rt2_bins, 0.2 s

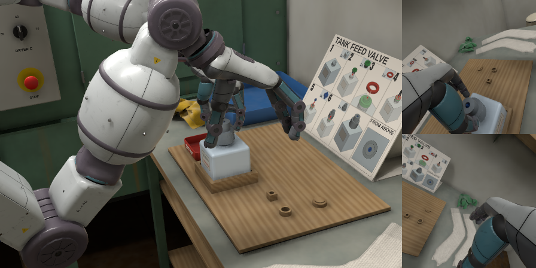R 601 -33 324, 1 0 -100, 100 0 1, 119, tips 21 -13 152, 30 130 154, 6 130 155. L 631 361 169, -2 -1 -100, -86 51 1, 31, tips 21 -22 153, 22 -93 155, 8 -54 92. Base. Camera 388 -864 732, 13 89 -43, 98 -18 -7

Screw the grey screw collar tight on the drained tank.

0 128 128 128 128 128 128 0 128 128 128 128 128 128 128 128 128 128 128 128 129 129 171 189 128 128 128 128 128 128 128 128 129 128 128 128
